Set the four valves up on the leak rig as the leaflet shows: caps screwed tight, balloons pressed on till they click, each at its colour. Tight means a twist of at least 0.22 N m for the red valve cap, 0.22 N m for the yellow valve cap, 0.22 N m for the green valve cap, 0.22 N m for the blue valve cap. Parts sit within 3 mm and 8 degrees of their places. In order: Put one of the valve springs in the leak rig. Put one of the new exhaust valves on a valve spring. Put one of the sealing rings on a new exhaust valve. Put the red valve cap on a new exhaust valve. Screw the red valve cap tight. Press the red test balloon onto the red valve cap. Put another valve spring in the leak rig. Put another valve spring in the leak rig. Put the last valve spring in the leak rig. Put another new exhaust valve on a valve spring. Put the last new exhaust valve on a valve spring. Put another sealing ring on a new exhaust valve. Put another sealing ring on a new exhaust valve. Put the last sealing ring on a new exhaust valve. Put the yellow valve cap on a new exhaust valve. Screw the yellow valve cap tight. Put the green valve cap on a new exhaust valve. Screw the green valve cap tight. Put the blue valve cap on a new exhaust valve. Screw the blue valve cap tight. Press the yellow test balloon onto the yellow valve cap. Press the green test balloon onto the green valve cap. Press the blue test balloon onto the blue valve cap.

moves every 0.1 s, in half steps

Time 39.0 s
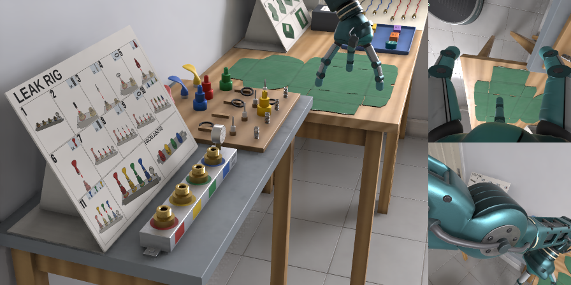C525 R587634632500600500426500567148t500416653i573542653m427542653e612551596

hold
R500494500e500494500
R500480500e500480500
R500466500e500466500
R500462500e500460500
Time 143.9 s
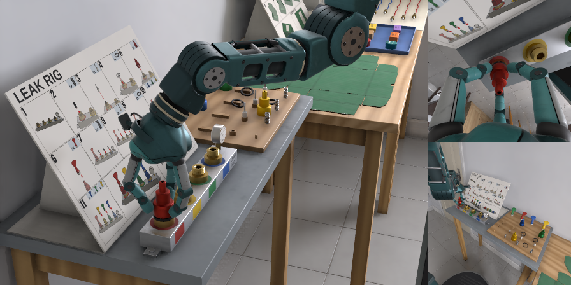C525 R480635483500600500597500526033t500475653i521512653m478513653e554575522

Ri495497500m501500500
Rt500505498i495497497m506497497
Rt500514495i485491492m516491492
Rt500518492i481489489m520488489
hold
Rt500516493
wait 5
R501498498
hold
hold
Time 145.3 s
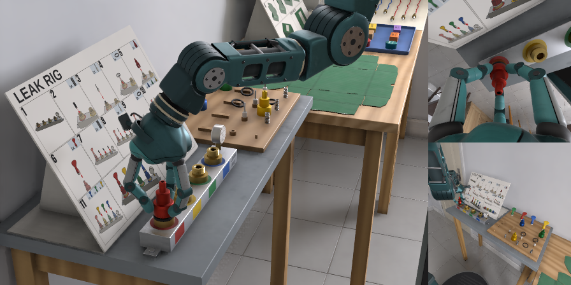C525 R480635484500600500597500526029t500477652i519511652m480512652e554575522

R501498498498514499500t500519491i479488487m523486487
R501500498500530500500t500521490i476486485m525484485
R499500497500538500500t500522489i475485484m526484483
R499498497500538500500i476486485m526484484
R499498497500538500500m526484484
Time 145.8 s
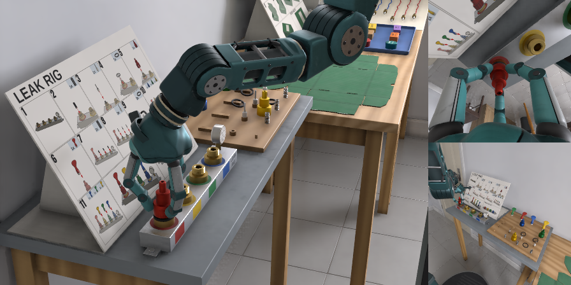C525 R480635484500600500600500500028t500477652i518511652m480512652e553574520

R499498497500538500500m526484484
R499498497500540500500
R499498497500540500500
R499498497500538500500m526484484
R499498497500538500500m526484484
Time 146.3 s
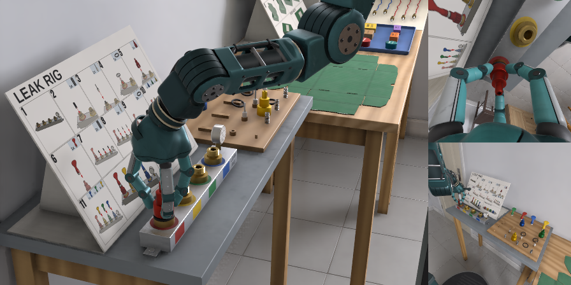C525 R480635484500600500594500467028t500477652i518511652m480512652e550572516

R497498497500538500500m526484484
R497498497500538500500m526483484
R497498497500538500500m526483484
R497498497502538501500m526483484
R497498497502538501500m525483484
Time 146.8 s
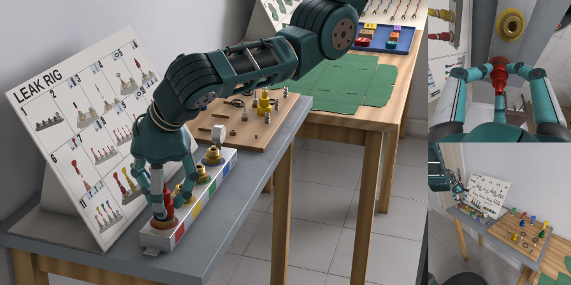C525 R480635483500600500578500438028t500477652i519511652m480512652e546569512

R497498497500540500500m525483484
R496498498500540500500m525483484
R496498498500538500500m525483484
R496498498500538500500m525483484
R496498498500538500500m525483484
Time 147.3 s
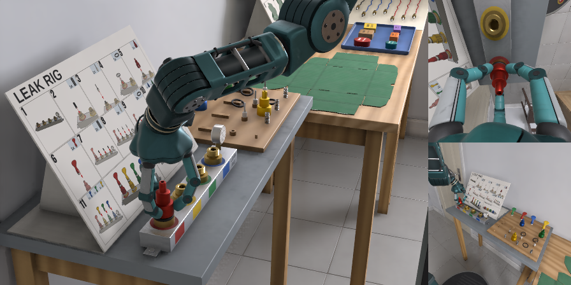C525 R480635483500600500556500417028t500477652i518511652m480512652e541564508

R496498498500538500500m525483484
R496498498500538500500m525483484
R496498500500540500500m525483484
R496498500500540500500m525483484
R496498500500538500500m525483484
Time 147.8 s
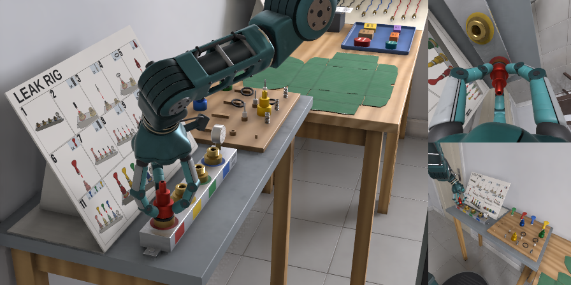C525 R480635483501600500525500403028t500477652i518511652m480512652e535558504

R496498500500536500500m525483484
R496498500499524502500m525483484
Rm525483484
Rm525483484
Rm525483484
Rt500516493i481489490m520487489
Rt500506498i493496497m507495497
R497500501t500499500i501500500m499500500
Rt500499500
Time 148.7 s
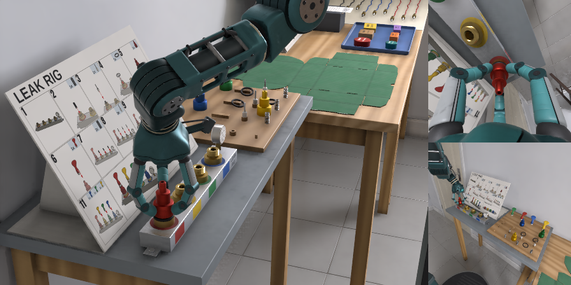C525 R480635483500600500509500400030t500477652i519511652m480512652e532555502

R497500501500494500500t500498500i501501500m499501500
R497500501500462500500t500498500i501501500m498501500
R499500502500426500500t500495500i504502500m496502500
R501502503500406500500t500496500i504503500
R501500503500402500500i505503499
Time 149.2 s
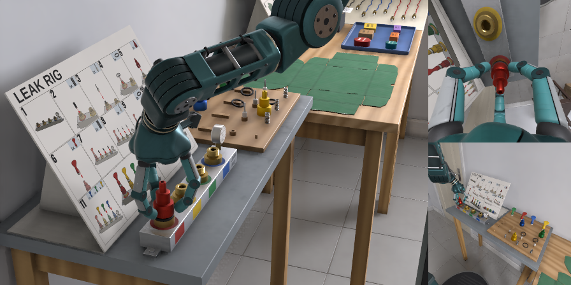C525 R479635483500600499549499413040t500471653i524514653m476514652e540563507

R502500501500400500500i502501500
R502500501499402502500
R501502503499402502500
R501502503500402500500
R500500500500402500500
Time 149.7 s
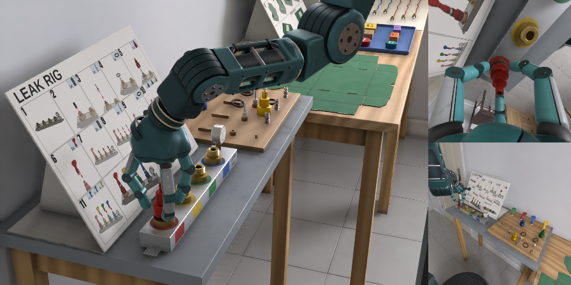C525 R480635483501600500598499482043t500470652i526515653m475515653e551573517

R500498500499408502500
R499498502499440502500
R499500502499474502500
hold
hold
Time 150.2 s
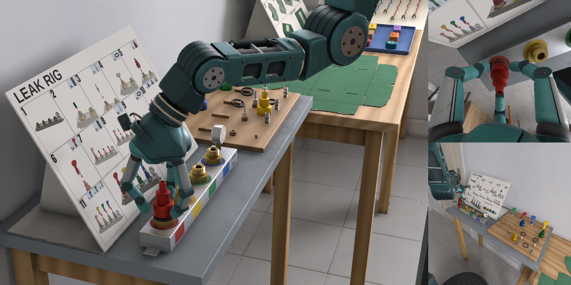C525 R479635483500600500596500526043t500470652i526515653m475515653e554575522

hold
hold
R501502503
hold
R501502503
hold
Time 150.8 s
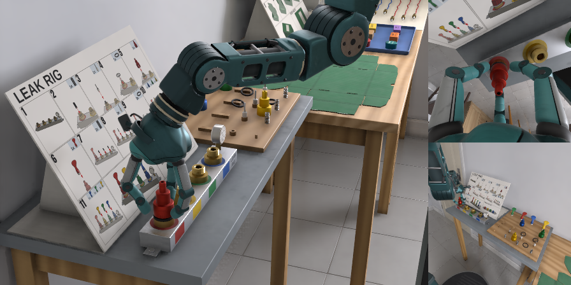C525 R480635484500600500597500526043t500470652i526515653m475515653e554575522

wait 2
Rt500505500i496497500m504497500
hold
Rt500505500i496497500m504497500
Rt500505500i495497500m505497500
Rt500501500m501500500
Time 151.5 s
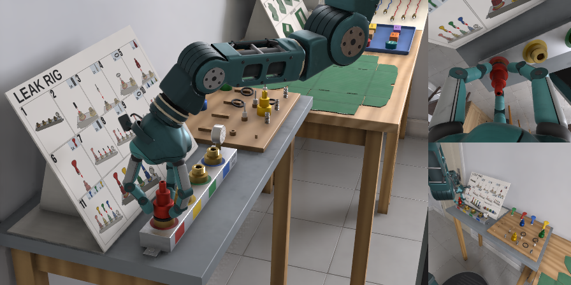C525 R480635484500600500597500526033t500475653i521512653m478513653e554575522

Ri495497500
Rt500505498i496497498m506497497
Rt500513495i487492493m516491493
Rt500518492i481489489m522487489
hold
Rm520488490
Rt500516493m519488490
hold
